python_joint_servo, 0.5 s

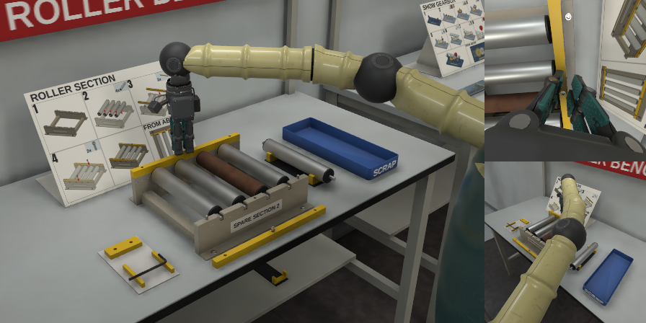R joints 107 -20 75 38 -64 -90 -24, 821 374 117, 0 0 -100, 99 -16 0, 18. Torso joints 506. Camera -443 853 783, 78 -41 -47, -46 -89 -1
arm.servo_j([1.861, -0.357, 1.317, 0.658, -1.124, -1.579, -0.427])
arm.gripper.move(0.018)
torso.move(0.506)

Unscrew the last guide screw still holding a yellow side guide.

arm.servo_j([1.886, -0.361, 1.235, 0.643, -1.043, -1.556, 0.600])
torso.move(0.505)
